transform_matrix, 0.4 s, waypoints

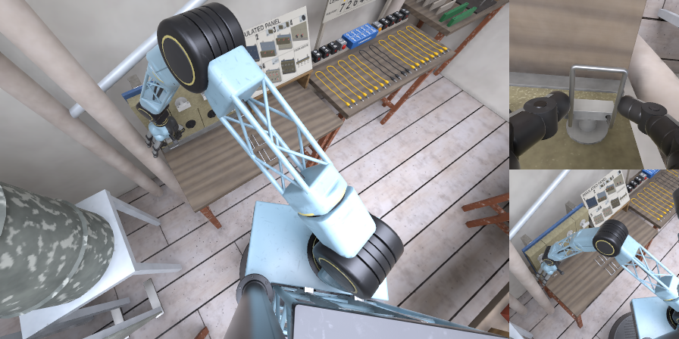R 487 685 158, 10 17 -98, -70 71 5, 44, tips 0 -35 176, 30 94 176, 0 32 178, -30 94 176. Base. Camera 0 213 1015, 41 6 -91, 14 -99 0
matrix: -0.705 -0.703 0.095 0.487 -0.685 0.710 0.166 0.685 -0.184 0.051 -0.982 0.158; gripper: 0.044; thumb: 0.000 -0.035 0.176; index: 0.030 0.094 0.176; middle: 0.000 0.032 0.178; ring: -0.030 0.094 0.176
base: 0.000 0.000 0.000

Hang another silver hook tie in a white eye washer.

matrix: -0.707 -0.702 0.083 0.487 -0.687 0.710 0.154 0.684 -0.167 0.052 -0.985 0.144; gripper: 0.029; thumb: 0.000 -0.030 0.175; middle: 0.000 0.026 0.176
